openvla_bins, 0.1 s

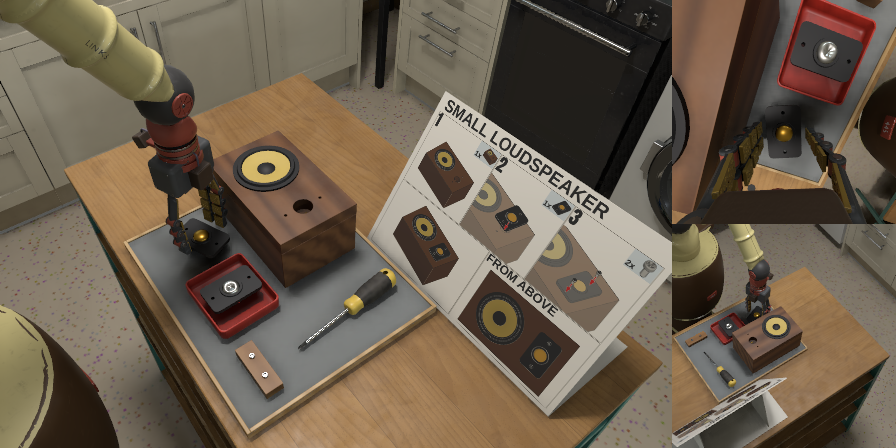R -239 9 1000, 0 68 74, -51 63 -58, 68. Camera 803, 0 -67 -74

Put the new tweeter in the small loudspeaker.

128 128 128 128 128 128 132
